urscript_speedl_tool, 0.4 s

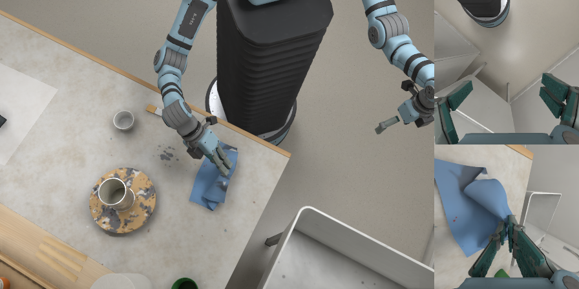R 18 1009 295, 53 75 -39, 72 -64 -27, 5. L 542 994 420, 0 100 0, 96 0 28, 120. Camera 1998, 0 94 34, 100 0 0

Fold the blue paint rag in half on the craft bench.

speedl(in_tool([0.005, -0.044, 0.002, -0.41, 0.01, 0.08]), a=5) # right
rq_move(246) # right
speedl(in_tool([0.000, 0.000, 0.000, 0.00, 0.00, 0.00]), a=5) # left
rq_move(0) # left
